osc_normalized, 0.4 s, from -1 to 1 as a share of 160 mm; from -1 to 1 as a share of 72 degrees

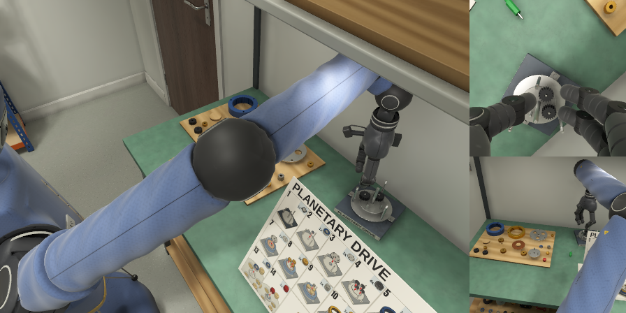R 902 -361 128, 0 0 -100, 73 69 0, 29, tips 0 -26 176, 15 25 178, -15 25 178. Base. Camera 293 -747 844, 34 62 -71, 87 -49 -2

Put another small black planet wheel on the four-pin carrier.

[-0.218, 0.444, -0.045, -0.002, -0.001, 0.195, 0.57, 0.000, 0.000, 0.000, 0.000, 0.000, 0.000, 0.000, 0.000, 0.000, 0.000, 0.000, 0.000]
